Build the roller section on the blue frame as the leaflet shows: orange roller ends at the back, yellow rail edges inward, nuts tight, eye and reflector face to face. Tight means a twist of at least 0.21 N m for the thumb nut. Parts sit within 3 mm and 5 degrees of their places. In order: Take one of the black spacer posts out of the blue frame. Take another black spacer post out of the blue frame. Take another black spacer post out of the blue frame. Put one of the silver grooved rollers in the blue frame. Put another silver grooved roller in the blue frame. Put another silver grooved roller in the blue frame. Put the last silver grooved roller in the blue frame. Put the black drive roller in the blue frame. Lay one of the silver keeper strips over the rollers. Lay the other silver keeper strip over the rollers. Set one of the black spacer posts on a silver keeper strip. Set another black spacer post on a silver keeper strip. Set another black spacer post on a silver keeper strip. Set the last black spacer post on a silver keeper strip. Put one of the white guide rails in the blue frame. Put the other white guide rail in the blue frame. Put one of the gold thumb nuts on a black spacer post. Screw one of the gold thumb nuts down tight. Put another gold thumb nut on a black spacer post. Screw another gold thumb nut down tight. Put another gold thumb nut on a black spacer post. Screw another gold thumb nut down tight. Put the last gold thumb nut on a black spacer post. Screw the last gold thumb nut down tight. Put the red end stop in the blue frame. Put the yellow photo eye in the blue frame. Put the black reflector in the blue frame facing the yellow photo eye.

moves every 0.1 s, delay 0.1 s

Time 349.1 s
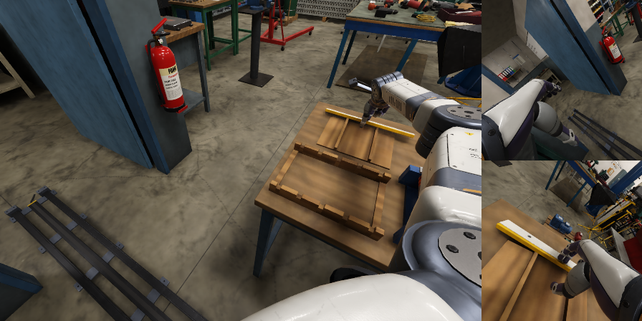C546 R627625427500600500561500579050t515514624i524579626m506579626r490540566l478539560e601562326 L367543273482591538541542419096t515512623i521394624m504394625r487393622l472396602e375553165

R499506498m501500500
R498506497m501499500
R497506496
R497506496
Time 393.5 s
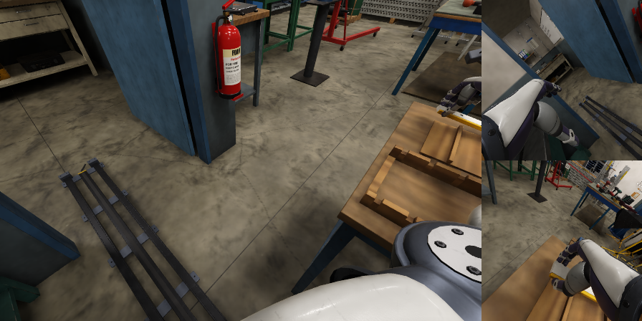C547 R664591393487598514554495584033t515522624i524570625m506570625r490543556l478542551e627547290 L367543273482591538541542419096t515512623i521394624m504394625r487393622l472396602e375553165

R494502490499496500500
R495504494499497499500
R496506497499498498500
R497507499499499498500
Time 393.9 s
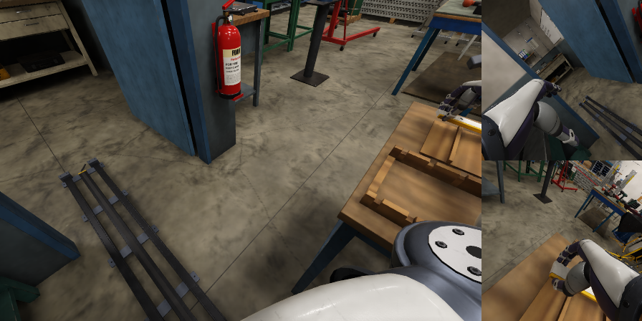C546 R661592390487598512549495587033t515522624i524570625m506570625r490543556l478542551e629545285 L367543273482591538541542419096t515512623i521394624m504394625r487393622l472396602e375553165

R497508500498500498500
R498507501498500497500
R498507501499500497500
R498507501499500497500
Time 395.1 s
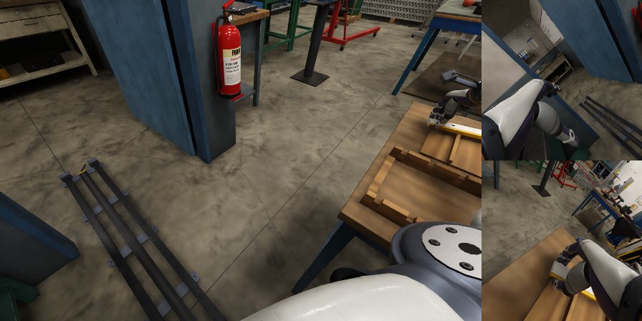C547 R659600390500600506548495588033t515522624i524570625m506570625r490543556l478542551e628544286 L367543273482591538541542419096t515512623i521394624m504394625r487393622l472396602e375553165

R499504500499500498500
R499503500499500498500
R499504500
hold
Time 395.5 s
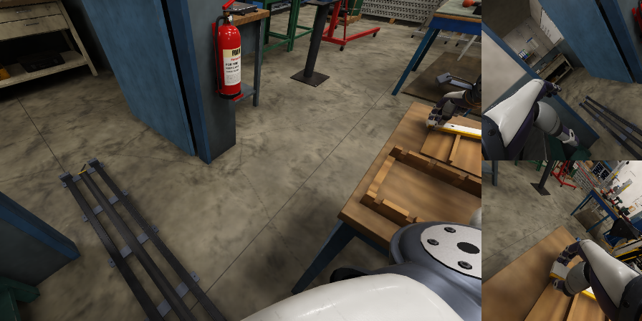C546 R659601390502600505548495588033t515522624i524569625m506570625r490543556l478542551e628544287 L367543273482591538541542419096t515512623i521394624m504394625r487393622l472396602e375553165

hold
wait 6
Rt502514497i499492498m500494498
Rt501506499i500497499m500497499
Rt500499500i500501500m500501500
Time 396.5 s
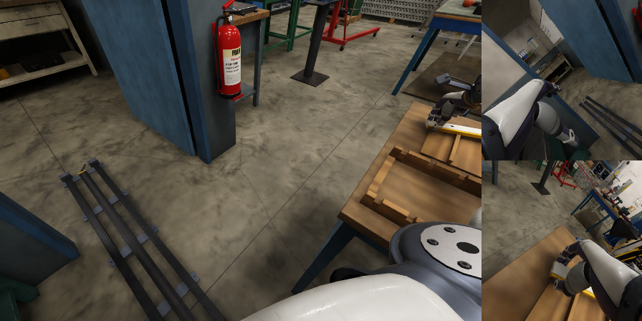C546 R659601390503600504548495588033t515522624i524570625m506570625r490543556l478542551e628544287 L367543273482591538541542419096t515512623i521394624m504394625r487393622l472396602e375553165

Rt500497500i500503500m500503500
Rt500496500i500503500m500503500
hold
Rt500499500i500503500m500502500r500500501l500500501
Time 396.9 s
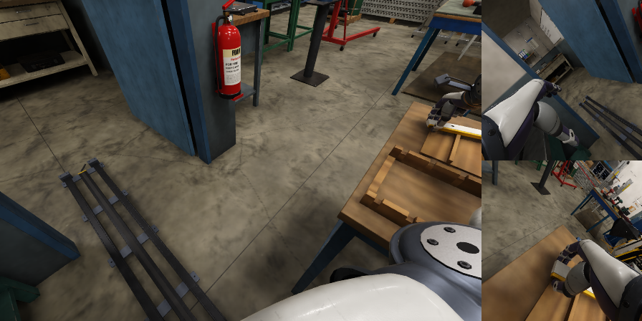C546 R659602390503600504548495588038t514519624i524572625m506573626r490543556l478542551e628544287 L367543273482591538541542419096t515512623i521394624m504394625r487393622l472396602e375553165

Rr500497503l500498504
Rt500497500i500505500m500505500r500498506l501497504
R501499500r500500504l500499504
Rr500500503l500500502
Rr500500502l500500502
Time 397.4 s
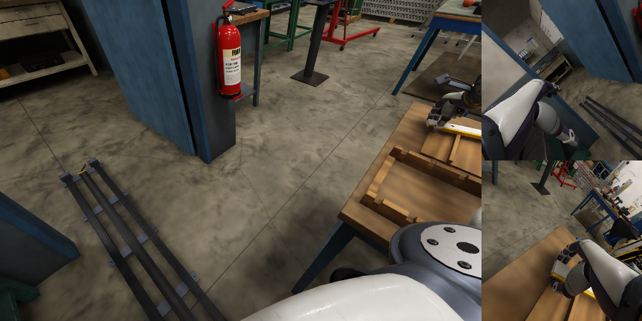C546 R659602390503600504548495588045t514517624i524577625m506577626r490541560l478539554e628544287 L367543273482591538541542419096t515512623i521394624m504394625r487393622l472396602e375553165

Ri500501500
Rr500500502l500500502
R500500501r500500502
Rl500500502
Rt501499501r500499502l501499502
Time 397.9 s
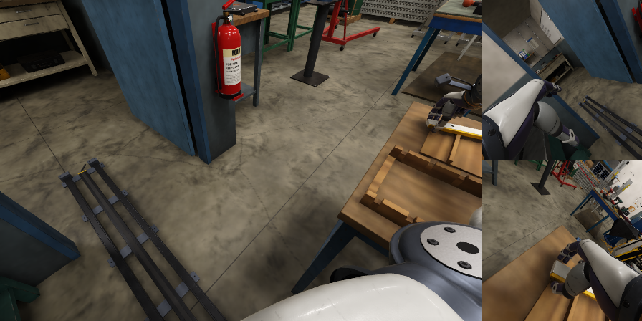C546 R660601390503600504548495588049t514515624i524579625m506579626r490541564l478540558e628544287 L367543273482591538541542419096t515512623i521394624m504394625r487393622l472396602e375553165

R500498500
R500493500
R502488500499499501500e500504500
R506483498
R515485494498499501500
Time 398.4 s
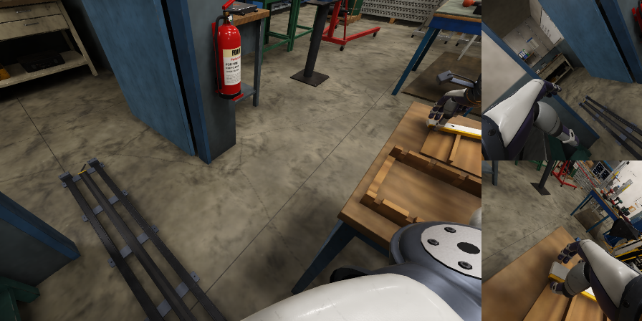C546 R660599390502600504547495588050t515514625i524579625m506579626r490540566l479539559e628544287 L367543273482591538541542419096t515512623i521394624m504394625r487393622l472396602e375553165

R527491487
R537498483t500499500i500501500m500501500
R544500479499499500500
R545501479
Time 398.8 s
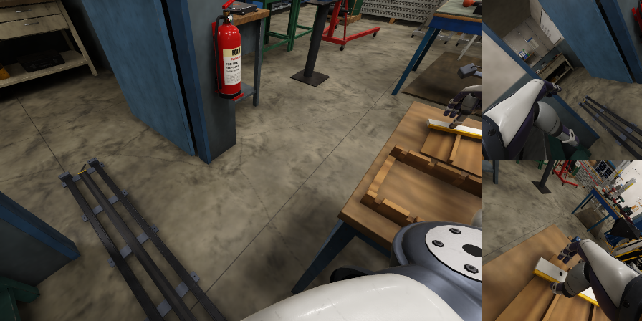C546 R669595386501600502547497588050t515514625i524579625m506580626r490540566l479539559e628545286 L367543273482591538541542419096t515512623i521394624m504394625r487393622l472396602e375553165

R542502479499499501500
R537502481
R530502485
R524501489
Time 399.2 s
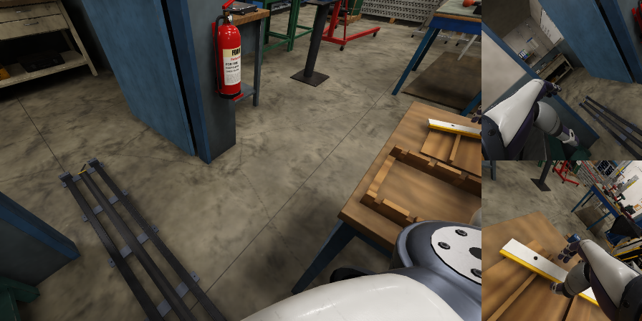C546 R686595378500600501545499589052t515513625i524580625m506580626r490540566l479539559e627548289 L367543273482591538541542419096t515512623i521394624m504394625r487393622l472396602e375553165

R517500492
R511500495
hold
hold
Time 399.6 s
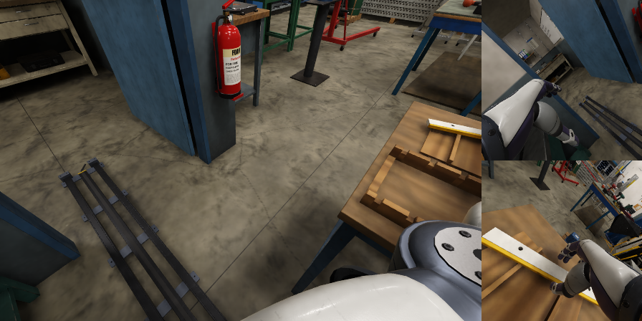C547 R693596374500600501545499589052t515513625i524580625m506580626r490540566l479539559e626550294 L367543273482591538541542419096t515512623i521394624m504394625r487393622l472396602e375553165

R500500500
hold
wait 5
R500503499499499500500
R501506498
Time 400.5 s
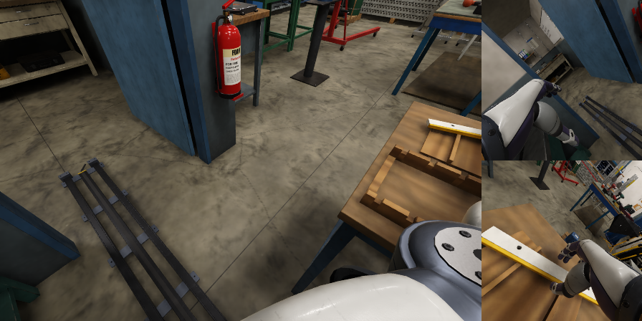C546 R693596374500600501545499589052t515513625i524580625m506580626r490540566l479539559e625550295 L367543273482591538541542419096t515512623i521394624m504394625r487393622l472396602e375553165

R502509499
R503510499500499500500
R503509499
R502507498499499500500
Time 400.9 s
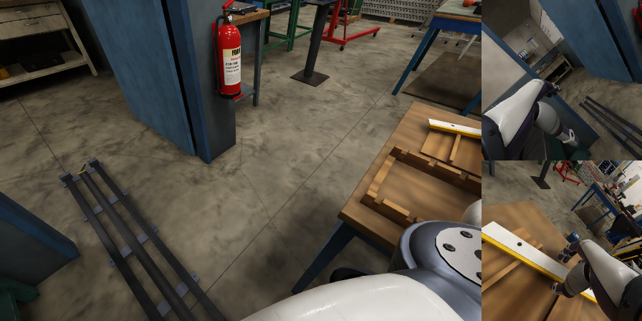C546 R694599374500600500544500590052t515513625i524580625m506580626r490540566l479539559e625551296 L367543273482591538541542419096t515512623i521394624m504394625r487393622l472396602e375553165

R501506498
R501504499500499500500
R501502500
hold
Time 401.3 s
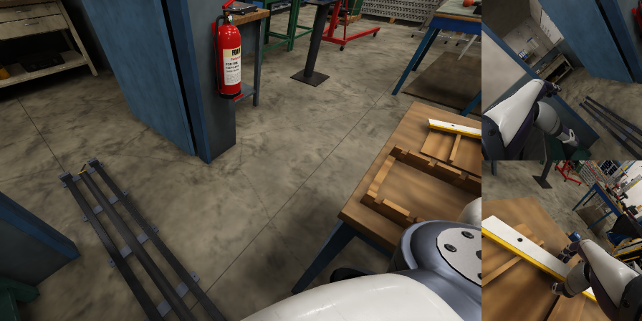C546 R695601373500600499543500590052t515513625i524580625m506580626r490540566l479539559e624552298 L367543273482591538541542419096t515512623i521394624m504394625r487393622l472396602e375553165

hold
hold
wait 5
Rt500511500i500489500m500489500
Rt500505499i500498500m500497499
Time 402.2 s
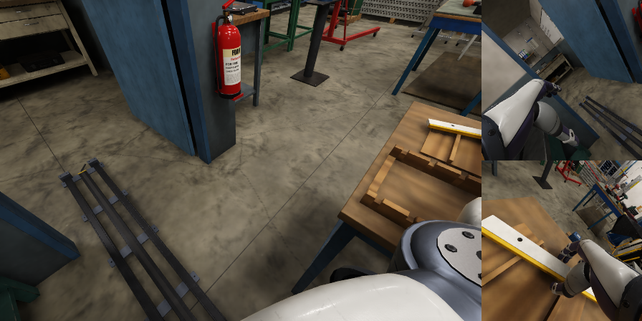C546 R695601373500600500543500590051t515514625i524580625m506580626r490540566l479539559e624552299 L367543273482591538541542419096t515512623i521394624m504394625r487393622l472396602e375553165

Ri500497500m500497500
Rt500504500i500495500m500495500
Rt500503500i500494500m500495500
Ri500495500m500495500
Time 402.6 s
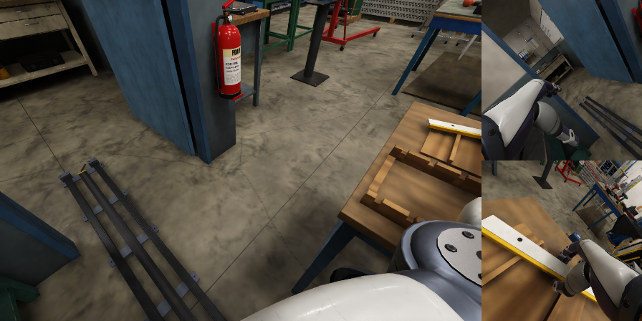C546 R695601373500600500543500590037t515521624i524573626m506573626r490540566l479539559e624552299 L367543273482591538541542419096t515512623i521394624m504394625r487393622l472396602e375553165

Rt500504499m500498499
Rt501513497i499494498m500494498r500501498l500501498
Rt502522494i498490497m500490496r500500497l501500497
Rt502523494i498489497m499489496
Ri499488497r500500497l501500497
Rr500500497
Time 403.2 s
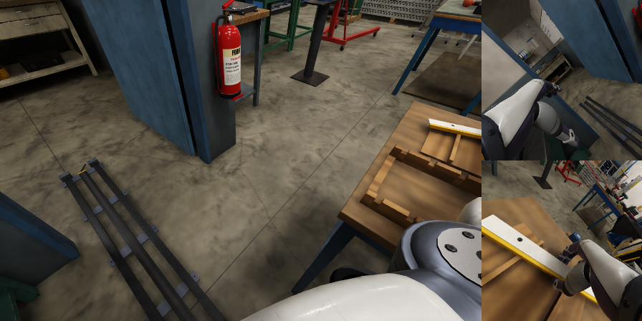C547 R695602373500600500543500590033t515523624i523571625m506570625r490540563l479539557e624552299 L367543273482591538541542419096t515512623i521394624m504394625r487393622l472396602e375553165

Rl500500498
Rr500500497l500500498
hold
Rr500501497l500501498
R500497499
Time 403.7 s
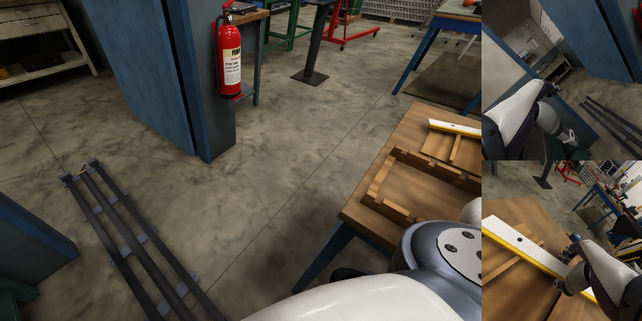C547 R695601373500600500543500590033t515523624i524570625m506570625r491540559l479539553e624552299 L367543273482591538541542419096t515512623i521394624m504394625r487393622l472396602e375553165

R499494499
R498491498r499501499l500501499
R498488498
R497485498
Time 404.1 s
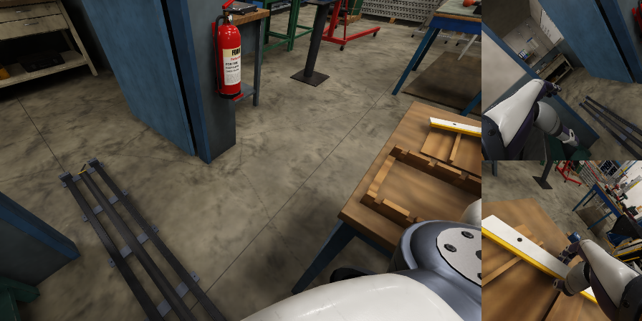C547 R694600373500600500543500590033t515523624i524570625m506570625r490541557l479540552e625551297 L367543273482591538541542419096t515512623i521394624m504394625r487393622l472396602e375553165

R497485498t501522494m500490497r500501499l500501499
R497487498
R498490498
hold
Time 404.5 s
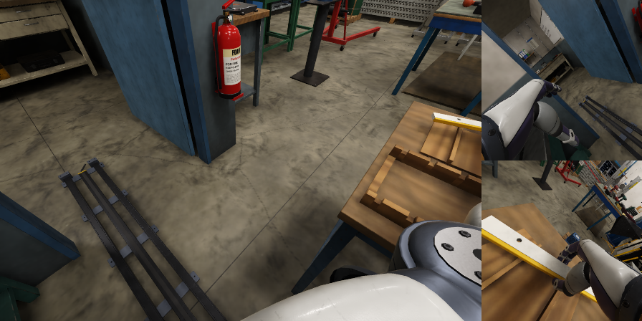C546 R693594372500600500543500590033t515523624i524570625m506570625r490542556l478542551e626549293 L367543273482591538541542419096t515512623i521394624m504394625r487393622l472396602e375553165

R500498500
hold
hold
hold
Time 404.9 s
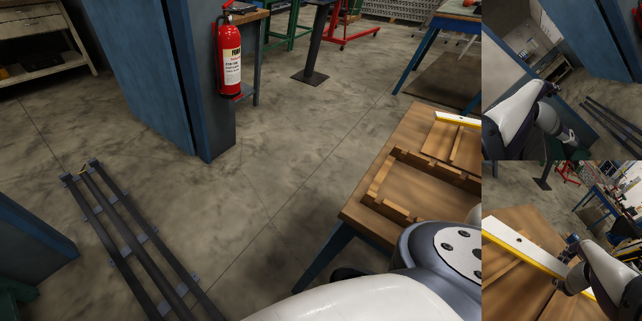C547 R693593372500600500543500590033t514523624i524570625m506571625r490542556l478542551e626549293 L367543273482591538541542419096t515512623i521394624m504394625r487393622l472396602e375553165

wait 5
R499498500 L500499500
R500493500e500495501 L500494500e500493500
R500486500e500488501 L500487500e500486499
R500479500t503522494r500501499e499481502 L500480500e500480500
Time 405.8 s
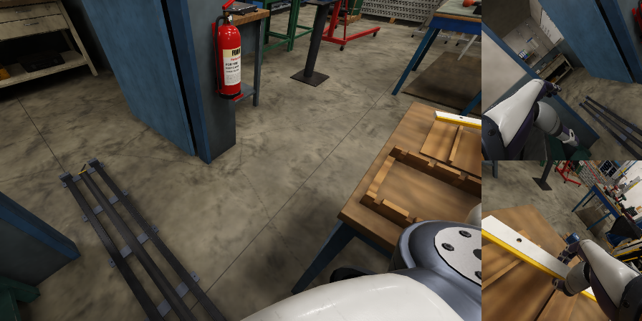C547 R693593372500600500543500590033t514523624i524570625m506571625r490542556l478542551e626549293 L367542273482591538541542419096t515512623i521394624m504394625r487393622l472396602e375552165

R500475499e500479501 L499476499e498480502
R500475499e500479501 L499476500e498480502
R499477500e500480501 L500478500e498479501
R500482500e500483501 L500483500e500482500
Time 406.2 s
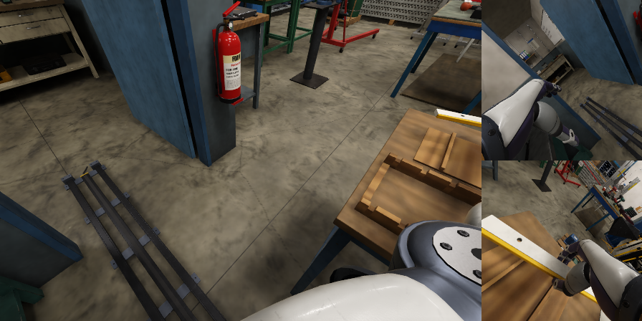C546 R693591372500600500543500590032t515523624i524570625m506570625r490543556l478542551e626549293 L367541273482591538541542419096t515512623i521394624m504394625r487393622l472396602e374553166

R500484500e500484500 L500484500e499484500
R500485500e500485500 L500485500e500485499
R500485500e500485501 L500486500e500485499
R500486500e500485500 L500487499e500485499
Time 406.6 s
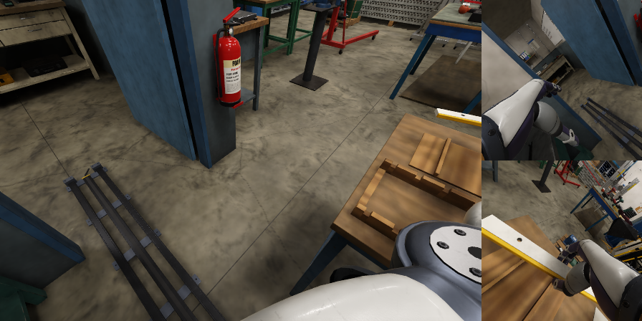C547 R693591372500600500543500590032t515523624i524570625m506570625r490543556l478542551e626549293 L367540273482591538541542419096t515512623i521394624m504394625r487393622l472396602e374552166

R500483500e500484500 L500484500e500485500
R500482500e500483500 L500483500e500483500
R500481499e500482500 L500482500e499482500
R499483500e501483499 L500483499e500483499
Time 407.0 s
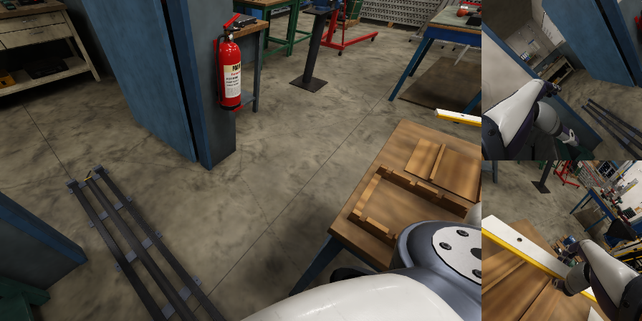C547 R693591372500600500543500590032t515523624i524570625m506570625r490543556l478542551e626549293 L367541273482591538541542419096t515512623i521394624m504394625r487393622l472396602e374553166

R500483500e500483500 L499483499e500483500
R500485500e500483500 L500486500e501483498
Re501486499 L500492500e502486496
L500498500
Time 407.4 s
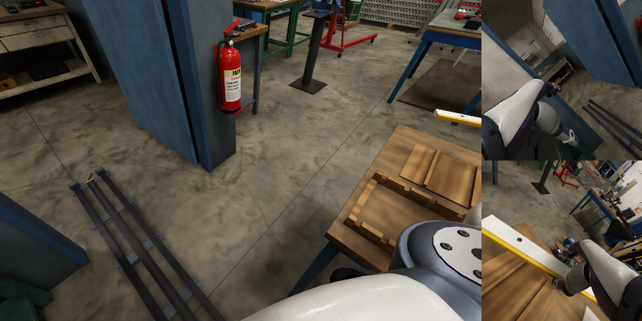C546 R693592372500600500543500590032t515523624i524570625m506570625r490543556l478542551e626549293 L367541273482591538541542419096t515512623i521394624m504394625r487393622l472396602e374552166

hold
R499499500
hold
hold
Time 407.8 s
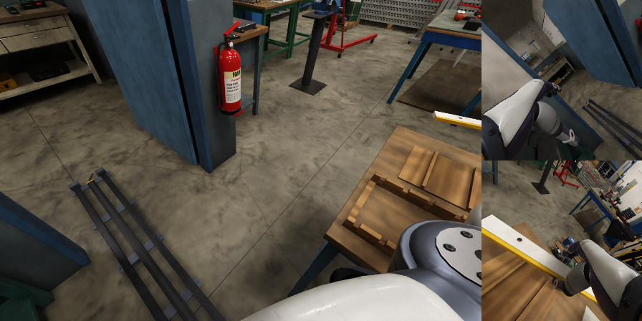C547 R693593372500600500543500590032t515523624i524570625m506570625r490543556l478542551e626549293 L367543273482591538541542419096t515512623i521394624m504394625r487393622l472396602e375552165

R494499497500501500500
R488499493500502500500
R481498488500503500500
R475498485500504500500
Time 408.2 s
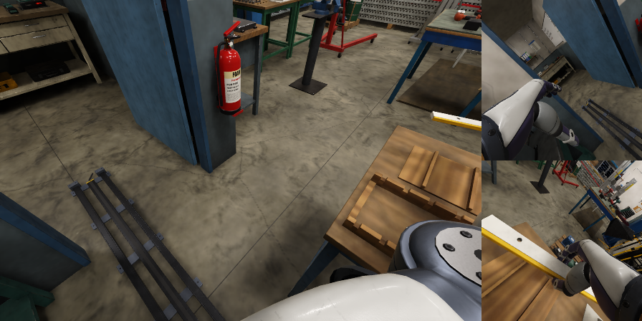C547 R691593371500600499544500590032t515523624i524570625m506570625r490543556l478542551e628547287 L367543273482591538541542419096t515512623i521394624m504394625r487393622l472396602e375552164

R468498483500505500500
R462499482500506501500
R458499480500506501500
R456499478500506501500
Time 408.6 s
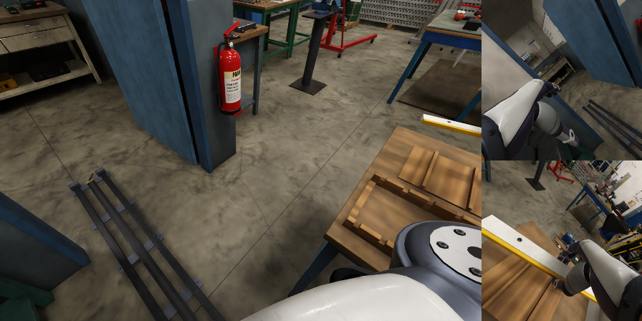C547 R677593363501600500551500586032t515523624i524570625m506570625r490543556l478542551e631540270 L367543273482591538541542419096t515512623i521394624m504394625r487393622l472396602e375552165

R455499477500507501500
R454499478500507501500
R453499478500507501500e493480473
R454498478500507501500
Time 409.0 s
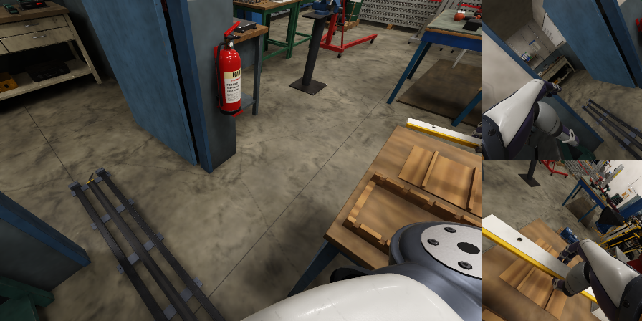C546 R662593356500600500558500581032t515523624i524570625m506570625r490543556l478542551e629530256 L367543273482591538541542419096t515512623i521394624m504394625r487393622l472396602e375552165

R458499478500506501500
R462500479499506501500
R469501483500505501500
R475501487500504500500
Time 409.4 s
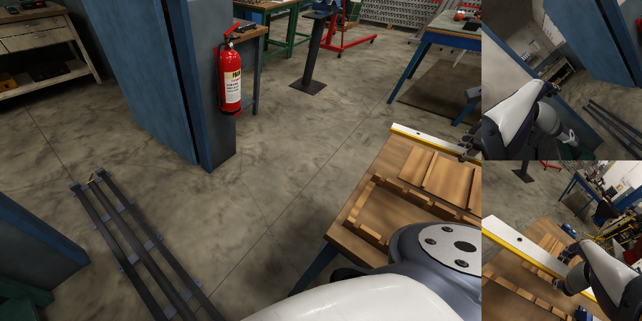C546 R643593346500600500566500575032t515523624i524570625m506570625r490543556l478542551e626524247 L367543273482591538541542419096t515512623i521394624m504394625r487393622l472396602e375552165

R482502491
R488501495499502500500
R494500498
hold
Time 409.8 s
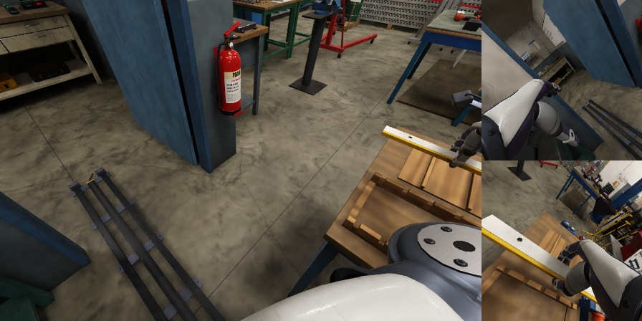C546 R637594343500600500568500573032t515523624i524570625m506570625r490543556l478542551e625522244 L367543273482591538541542419096t515512623i521394624m504394625r487393622l472396602e375552165

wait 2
R499500500
R499500501 B500500499
R498500502500499500500 B500500498
R497499504 B500500497
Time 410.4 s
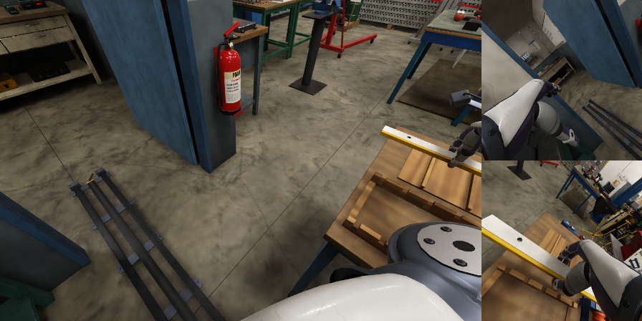C546 R636594343500600500569500573032t515523624i524570625m506570625r490543556l478542551e625521245 L367543273482591538541542419096t515512623i521394624m504394625r487393622l472396602e375552165

R495499505 B500500495
R494499506500499500500 B500500494
R494499506500498500500 B500500493
R493499507 B500500492
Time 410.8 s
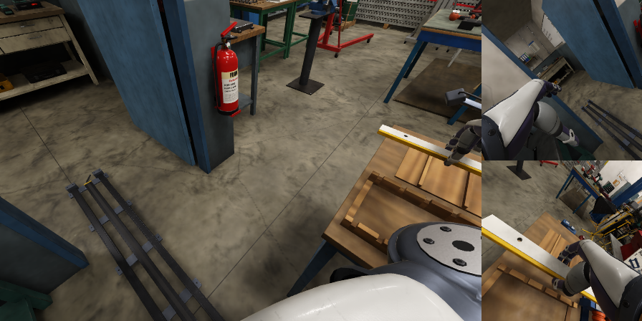C546 R635594345500600500568500574032t515523624i524570625m506570625r490543556l478542551e625522246 L367543273482591538541542419096t515512623i521394624m504394625r487393622l472396602e375552165

R492500508500498500500 B500500491
R490500510500498500500 B500500490
R488500511500497500500 B500500489
R487499512500497500500 B500500488
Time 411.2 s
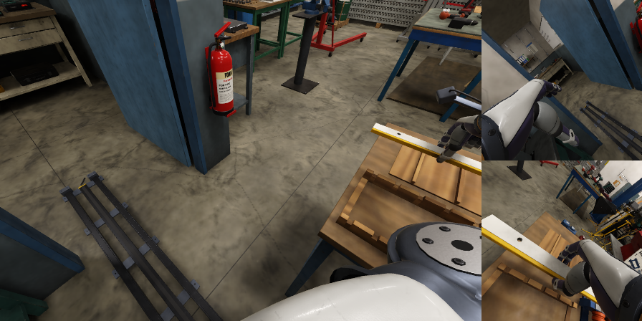C546 R631594348500600499565500576032t515523624i524570625m506570625r490543556l478542551e626522249 L367543273482591538541542419096t515512623i521394624m504394625r487393622l472396602e375552165

R486499512500497501500 B500500487
R486499513500497501500 B500500486
R485500514500497500500 B500500485
R484500514500496500500 B500500484
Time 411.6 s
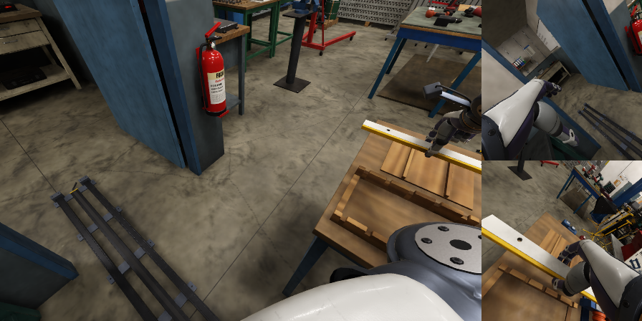C546 R626594353499600499562501578032t515523624i524570625m506570625r490543556l478542551e627523254 L367543273482591538541542419096t515512623i521394624m504394625r487393622l472396602e375552165

R482499515500496500500 B500500483
R481499516500496500500e503509516 B500500482
R480499517501496500500 B500500482
R479500516501496500500 B500500481
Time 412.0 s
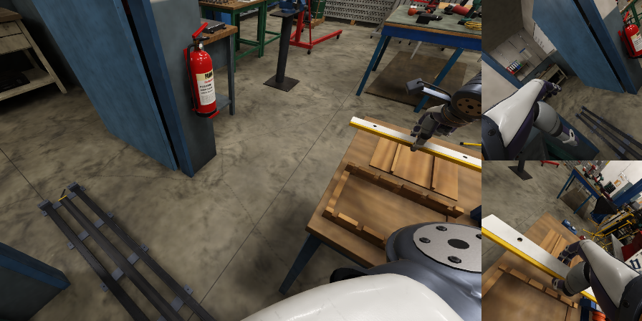C546 R619594359500600499558501581032t515523624i524570625m506570625r490543556l478542551e628525261 L367543273482591538541542419096t515512623i521394624m504394625r487393622l472396602e375552165

R478499516500496500500 B500500480
R477500517500495500500 B500500479
R476500517500495500500 B500500479
R475500517500495500500 B500500478
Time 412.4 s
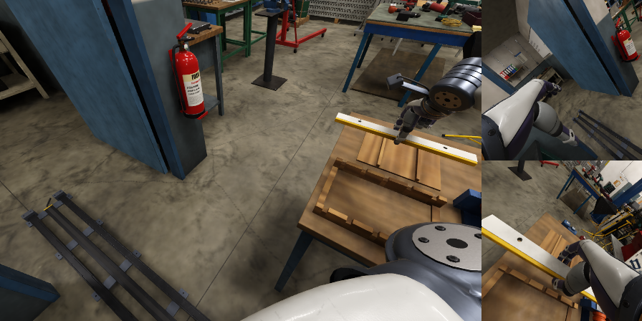C546 R612593364500600500554500584032t515523624i524570625m506570625r490543556l478542551e629528267 L367543273482591538541542419096t515512623i521394624m504394625r487393622l472396602e374552166

R474499517500495500500 B500500477
R473499518500495500500 B500500477
R472500517500495500500 B500500476
R471500517500495500500 B500500476
